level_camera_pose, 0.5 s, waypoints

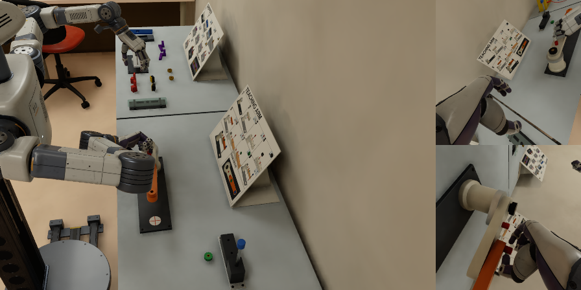R -182 955 1029, 86 47 -21, 22 2 98, 14, tips 18 26 107, 17 67 107, 6 44 71, -10 40 63, -21 39 57. L -292 814 1418, 0 100 0, -91 0 40, 65, tips 15 -7 125, 24 -87 126, 7 -87 126, -10 -41 66, -22 -39 60. Base. Camera 1119, 4 65 76, 100 -6 0
R455739507586547479522502598014t500500500i500500500m500500500r500500500l500500500 L427703605500600500409500540065t500500500i500500500m500500500r500500500l500500500 B500500500

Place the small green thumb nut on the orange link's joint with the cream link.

R454733507586547479522503598013m500500503r500500503l500500502 Lm500499500
